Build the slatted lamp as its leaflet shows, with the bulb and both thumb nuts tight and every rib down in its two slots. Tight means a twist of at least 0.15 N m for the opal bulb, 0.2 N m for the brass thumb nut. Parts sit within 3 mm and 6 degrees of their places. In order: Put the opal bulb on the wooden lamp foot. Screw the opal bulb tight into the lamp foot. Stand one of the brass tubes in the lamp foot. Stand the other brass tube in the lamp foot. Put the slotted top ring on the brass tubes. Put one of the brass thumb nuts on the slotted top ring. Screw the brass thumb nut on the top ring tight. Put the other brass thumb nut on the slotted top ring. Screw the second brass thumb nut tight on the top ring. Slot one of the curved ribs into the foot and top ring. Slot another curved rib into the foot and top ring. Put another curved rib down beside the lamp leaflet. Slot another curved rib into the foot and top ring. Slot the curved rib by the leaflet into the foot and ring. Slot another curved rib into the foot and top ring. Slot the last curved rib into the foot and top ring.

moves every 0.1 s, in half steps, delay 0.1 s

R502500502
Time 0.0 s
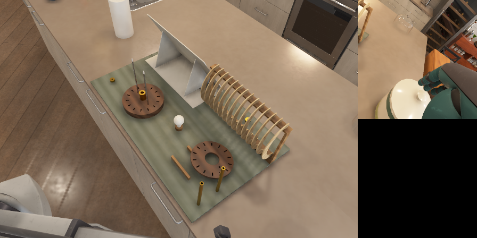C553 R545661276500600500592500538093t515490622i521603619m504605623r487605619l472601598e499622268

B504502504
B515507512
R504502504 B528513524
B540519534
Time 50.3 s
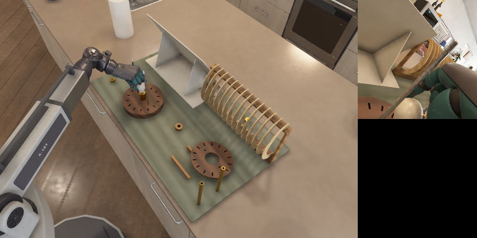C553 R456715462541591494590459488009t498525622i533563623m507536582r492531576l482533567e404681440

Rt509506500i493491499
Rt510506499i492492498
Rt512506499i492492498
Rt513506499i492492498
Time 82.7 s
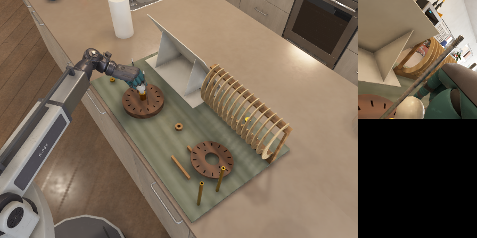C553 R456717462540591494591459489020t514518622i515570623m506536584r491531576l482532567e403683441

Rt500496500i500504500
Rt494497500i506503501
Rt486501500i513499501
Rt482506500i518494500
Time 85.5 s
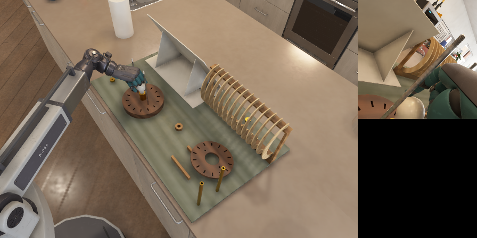C553 R456717462541591494590459489008t496526622i534564623m506536584r491531576l482532567e403683441

Rt508505500i495492499
Rt509504500i494493499
Rt510504500i493494499
Rt511503499i491494498
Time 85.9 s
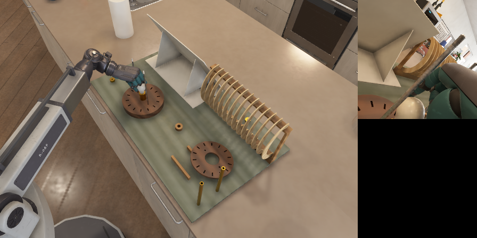C553 R456717462541591494590459489010t498525622i532564623m506536584r491531576l482532567e404683441

Rt513504499i491494499
Rt514504499i490493498
Rt514505499i491492498
Rt512507498i492491498
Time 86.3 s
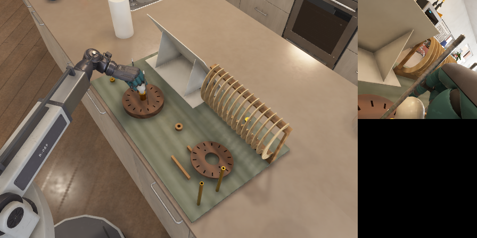C553 R456717462540591494591459489017t506521622i522569623m506536584r491531576l482532567e403683441

Rt510508498
Rt505498500i497502500
Rt503496500i499504500
Rt500496500i501504500
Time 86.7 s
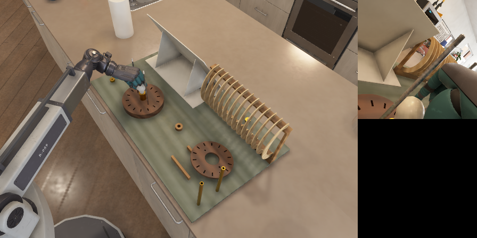C553 R456717462540591494591459489022t514517622i515572623m506536584r491531576l482532567e403683441

Rt493498500i507502501
Rt486502500i515498500
Rt482506500i518493499
Rt486509500i513492499
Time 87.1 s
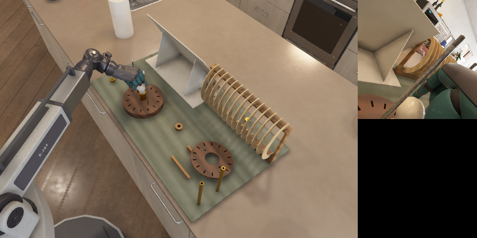C553 R456717462541591494590459489023t504516622i526572624m506536584r491531576l482532567e403683441

Rt495509500i505492499
Rt503511500i498491499
Rt507511500i494489499
Rt507506500
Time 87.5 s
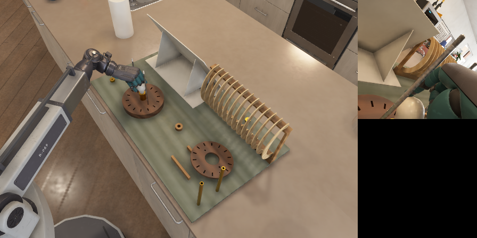C553 R456717462541591494590459488009t497526622i534564623m506536584r491531576l482532567e403683441

Rt508505500i494493499
Rt509504500i493494499
Rt511504500i492494499
Rt512504499i491495498
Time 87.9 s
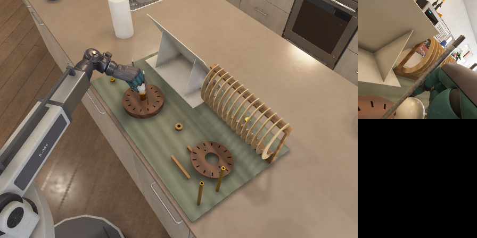C553 R456717462541591494590459489011t499525622i531565623m506536584r491531576l482532567e403683441

Rt513504498i490494498
Rt514505498i491493498
Rt513507499i492491499
Rt511508499i495491499
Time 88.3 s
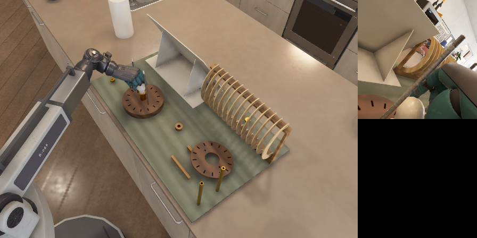C553 R456717462540591494591459489018t508520622i520570623m506536584r491531576l482532567e403683441

Rt506499500i496500500
Rt503496500i498503500
Ri499505500
Rt496498500i504503501
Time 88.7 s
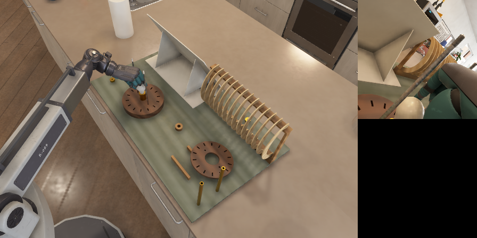C553 R456717462540591494591459489023t515516622i515572623m506536584r491531576l482532567e403683441

Rt488501500i512500501
Rt482505500i518495500
Rt483508500i516492499
Rt491509500i508492499
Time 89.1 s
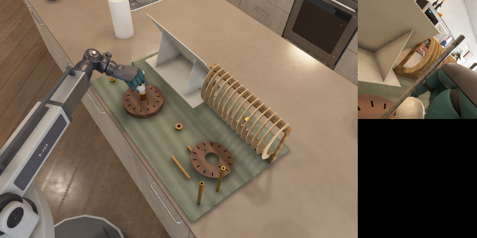C553 R456717462541591494590459489021t501517622i530571624m506536584r491531576l482532567e403683441

Rt500510500i500491499
Rt506511500i495489499
Rt508507500i494491499
hold
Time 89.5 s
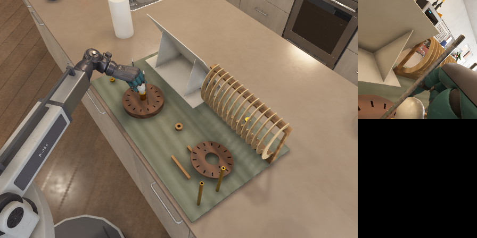C553 R456717462541591494590459488008t497526622i533563623m506536584r491531576l482532567e403683441

Rt508504500i493493499
Rt510504500i493494499
Rt512504499i492495499
Rt513504498i491494498
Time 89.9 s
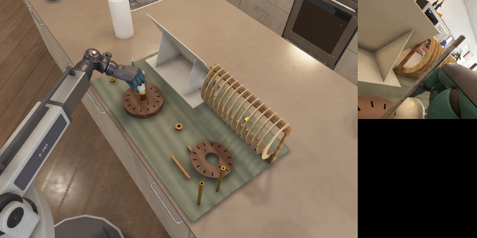C553 R456717462541591494591459489011t499524622i530566623m506536584r491531576l482532567e403683441

Rt514504498i490493498
Rt513506499i491492498
Rt512507499i493491499
Rt507499501i495500500
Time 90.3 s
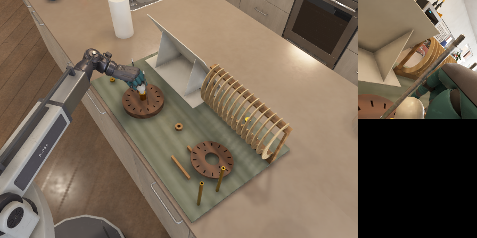C553 R456717462540591494591459489018t509520622i518570623m506536584r491531576l482532567e403683441

Rt505497500i498502500
Rt503496500i499504500
Rt499497500i502504501
Rt492499500i509502501
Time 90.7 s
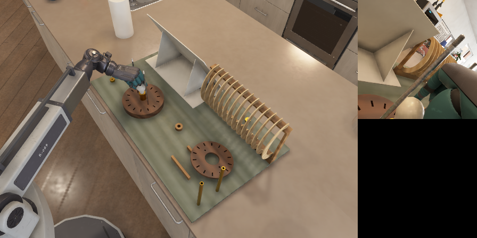C553 R456717462540591494591459489023t515516622i515572623m506536584r491531576l482532567e403683441

Rt484503500i516497500
Rt482507500i518493499
Rt487509500i511492499
Rt497510500i503491499
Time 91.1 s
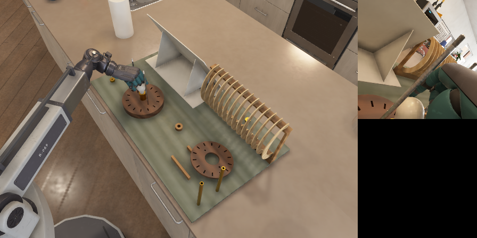C553 R456717462541591494590459489019t497519622i533569623m506536584r491531576l482532567e403683441

Rt504511500i496490499
Rt507511499i494489498
Rt507506500i494492499
Rt508505500i494493499
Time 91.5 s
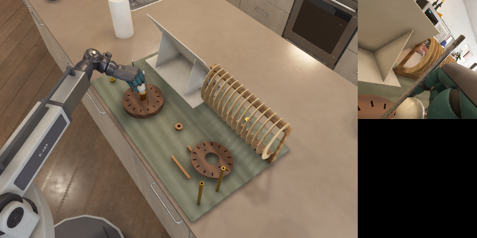C553 R456717462541591494590459488008t497527622i533563623m506536584r491531576l482532567e403683441

Rt509504499i493494499
Rt511504499i492494499
Rt513504499i491495499
Rt514505499i491494498
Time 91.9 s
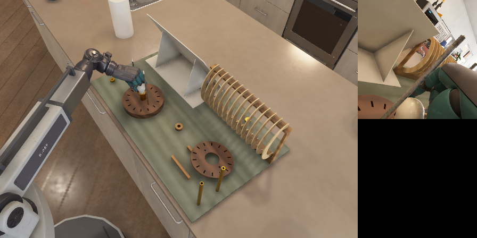C553 R456717462541591494591459489013t500523622i528566623m506536584r491531576l482532567e403683441

Rt514506499i491493498
Rt512507498i492492498
Rt511508498
Rt505498500i496501500
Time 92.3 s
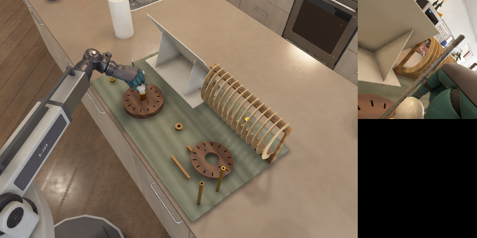C553 R456717462540591494591459489019t511519622i517570623m506536584r491531576l482532567e403683441

Rt503496500i498504500
Ri500505500
Rt495498500i506503501
Rt487501500i514499500
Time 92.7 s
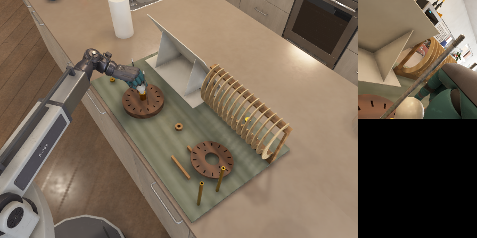C553 R456717462541591494591459489025t514515622i516574623m506536584r491531576l482532567e403683441

R502502498t482506500i518494500
Rt484508500i514492499
Rt493509500i506491499
Rt501510500i498490499
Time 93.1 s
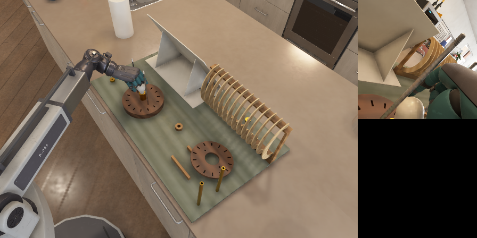C553 R456717462541591494590459489016t495521622i534568623m506536584r491531576l482532567e403683441

Rt507511500i495489499
Rt508507500i494491498
Ri494492499
R502500500t508504500i494493499
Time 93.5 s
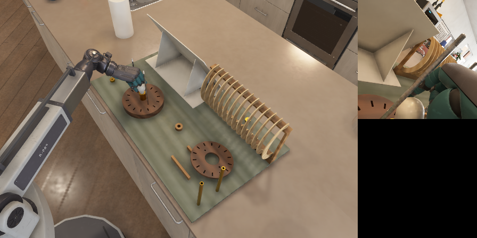C553 R456717462541591494590459488008t497527622i533564623m506536584r491531576l482532567e403683441

Rt508504500i493493499
Rt510504500i493493499
Rt511504499i493494498
Rt512504499i493494498
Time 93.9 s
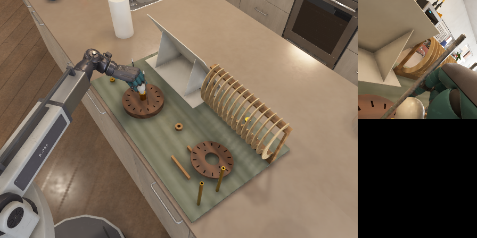C553 R456717462540591494591459489013t500524622i528567623m506536584r491531576l482532567e403683441

Rt511505499i493493498
Rt510506499i494492498
Rt504497500i497500500
Rt503495500i500503500
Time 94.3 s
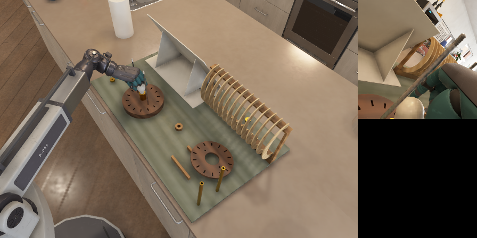C553 R456717462540591494591459489017t505521622i522569623m506536584r491531576l482532567e403683441

Rt501494500i501504500
Rt498497501i503502500
Rt493501500i507499500
Rt489505500i511495500
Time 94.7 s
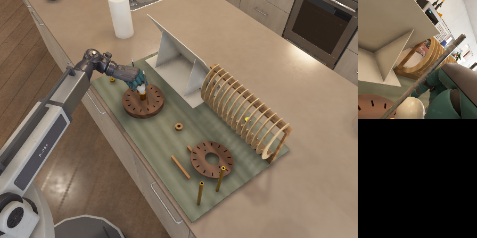C553 R456717462541591494590459489023t504516622i525572623m506536584r491531576l482532567e403683441

Rt489507500i511494500
Rt494507500i506494499
Rt501509500i500492499
Rt506510500i495490499
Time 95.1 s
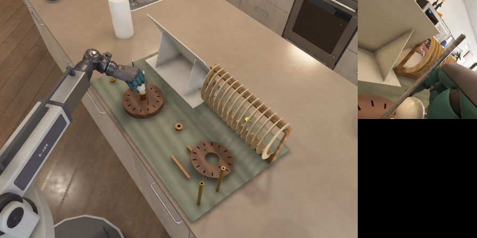C553 R456717462541591494590459489013t494523622i535566623m506536584r491531576l482532567e403683441

Rt507510500i494490499
Rt507506500i494492499
hold
Rt508505500i495493499
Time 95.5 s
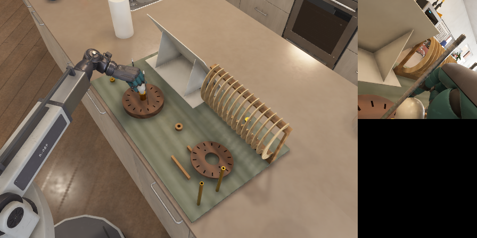C553 R456717462541591494590459488009t497526622i533563623m506536584r491531576l482532567e403683441

Ri495493499
hold
Rt508506500i495493499
Rt508506500i495493499
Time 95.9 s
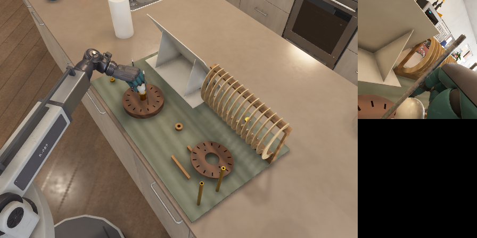C553 R456717462541591494591459489010t498525622i531564623m506536584r491531576l482532567e404683441

Ri495493499
Rt508506500
Rt500498500i500502500
Rt499495500i502504500
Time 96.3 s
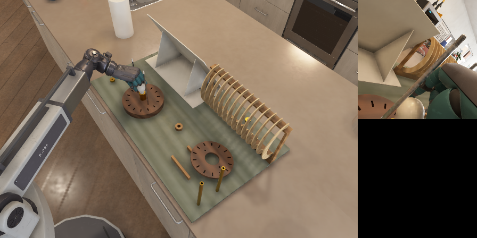C553 R456717462540591494591459489012t499523622i529566623m506536584r491531576l482532567e404683441

Rt498496500
Rt497498500i503501500
Rt496501500i504499500
Rt496503500i504497500
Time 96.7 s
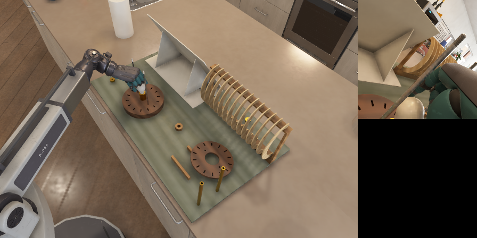C553 R456717462541591494591459489017t497520622i532569623m506536584r491531576l482532567e403683441

Rt498504500i502497500
Rt501505500i499495500
Rt506508500i496492499
Rt508510499i494490498
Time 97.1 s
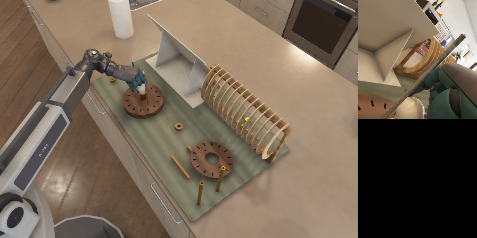C553 R456717462541591494590459489011t495524622i534565623m506536584r491531576l482532567e403683441

Rt508506500i494492499
hold
hold
hold
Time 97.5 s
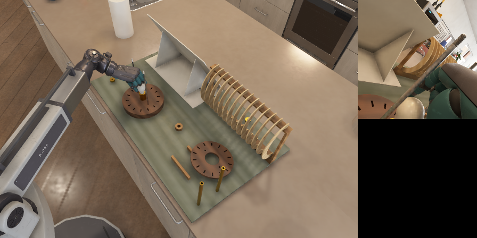C553 R456717462541591494590459489009t498526622i532564623m506536584r491531576l482532567e403683441

hold
Rt507506500
hold
Ri495493499
hold
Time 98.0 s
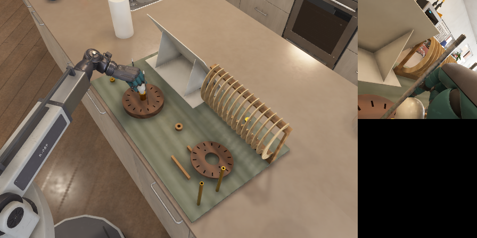C553 R456717462541591494590459489009t498525622i532564623m506536584r491531576l482532567e403683441

Rt505507499i496492499
Rt501502500i500497500
Rt498497500i503502500
Rt498496500i503503500
Rt502494500i497506501
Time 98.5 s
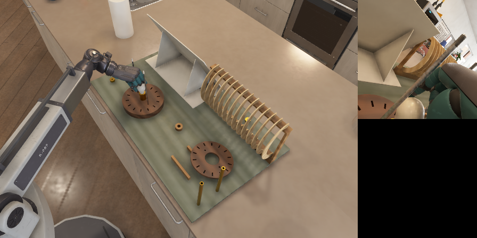C553 R456717462540591494591459489012t497524622i533566623m506536584r491531576l482532567e403683441

Rt509492500i490507501
Rt516493500i484507500
Rt516496500i485504500
Rt499502500i500501500m500500501
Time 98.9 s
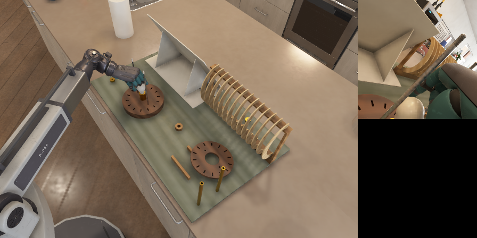C553 R456717462541591494590459489024t508516622i521574624m506536584r491531576l482532567e403683441

Rt503502500i497504500m500501503r500500501l500500503
Rt503502499i497504499l500500504
Ri495503499r500500501
R502500500500498500500t504497499i498504499
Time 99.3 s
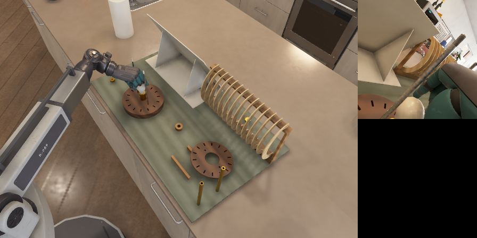C553 R456717462541591494590459489025t513517622i516578623m506536586r491531578l482532569e403683441

R502500500500492500500
R500500502500484500500t502497500
R500500500500480500500t500499500
R502500498500478500500
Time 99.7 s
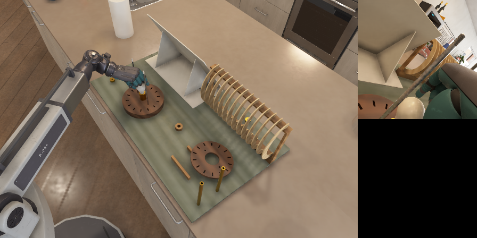C553 R456717463541591497591459496030t516514622i515581623m506537586r491531578l482532570e403683437

R502500498502480500500
R502500498502484500500
hold
R504500498500496500500
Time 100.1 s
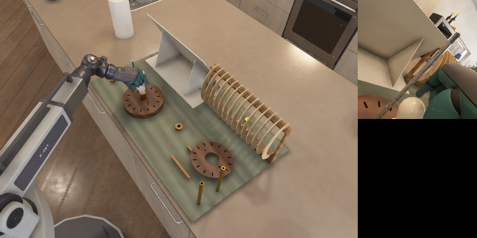C553 R456717463541591503591459507030t515514622i515581623m506537586r491531578l482532570e403683432

hold
R502500500
hold
hold
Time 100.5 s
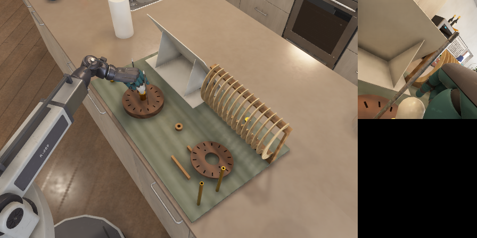C553 R456717463541591503591459508030t515514622i515581623m506537586r491531578l482532570e403683431

Ri500496500
Rt500503500i500493500
hold
Ri500494500
Rt500502500
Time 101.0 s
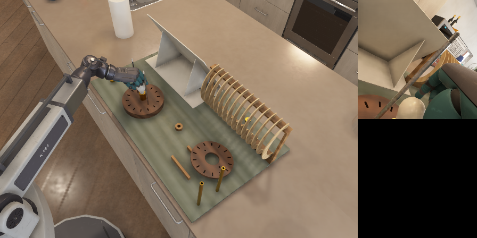C553 R456717463541591503591459508024t516516622i515575623m506537586r491531578l482532570e403683431

Rt499502500
Rt499503500i499498500
Rt500503500i500502500
Rt500499500
Rt501508499i501493500m500499499r500500498l500500499
Rt501517497i501483498m501498496r500499496l501499497
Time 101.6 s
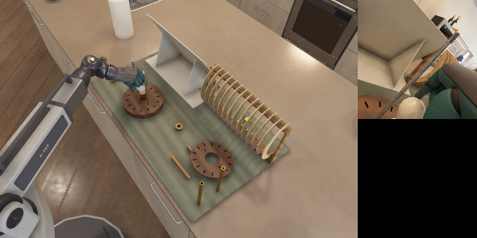C553 R456717463541591503591459508020t515519622i516572623m506536586r491531578l482532569e403683431

Rt502523494i503477495l502499496
Rm500498496r500499496l502499496
Rt502525493i503476494m500498496r500499496l502500496
R502500500500504502500m500498496r500499496l501499496
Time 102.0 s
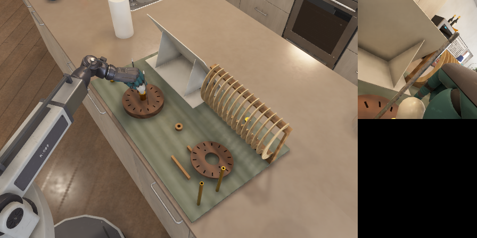C553 R456717463541591503591459508017t515520622i516571623m506534581r492530573l484531564e403683431

R502500500500508500500m500499496r500499496l501499496
R504500500500510500500m500499496r500499496l500499496
R504500498500510500500m500499496r500499496
R504500498500510500500m500499496r500499496l500500498
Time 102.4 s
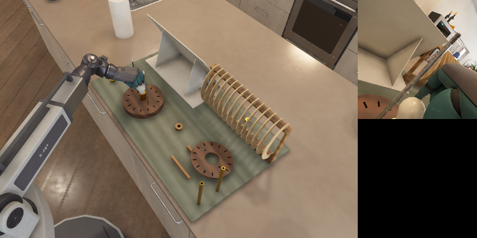C553 R455717463541591500591459502016t515521622i515571623m507533577r492529569l483530560e403683434

R504500500500510500500m500499496r500499496l500501498
R504500500500510500500
R504500498500510500500m500500497r500500496
R504500500500510500500
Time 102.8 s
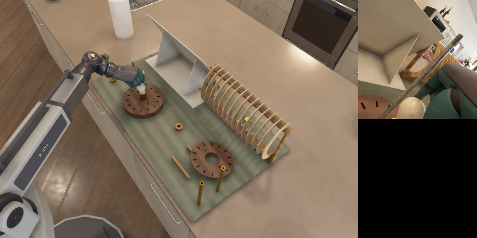C553 R456717463541591498591459496016t514520622i515571623m507532573r492528566l483531557e403683437

R504500500500510500500
R504500500500510500500m500501498r500501498l501500500
R502500500500510500500
R502500500500510500500
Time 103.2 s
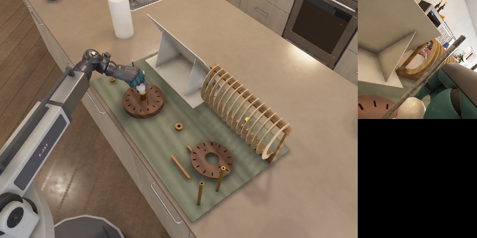C553 R456717463541591495591459490016t513521622i515571623m507533570r492529565l483531557e403683441

R504500498500510500500
R504500498500510500500
R504500500500510500500t506525493
hold
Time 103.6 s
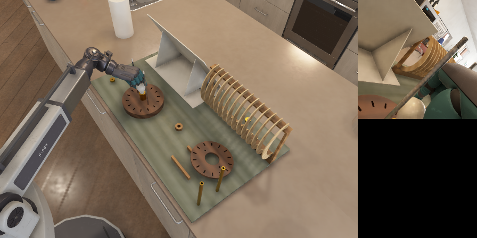C553 R456717463540591492590459484016t513520622i516570623m507533570r492529564l483531556e404683444

hold
hold
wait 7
Rt507525493i502477495
hold
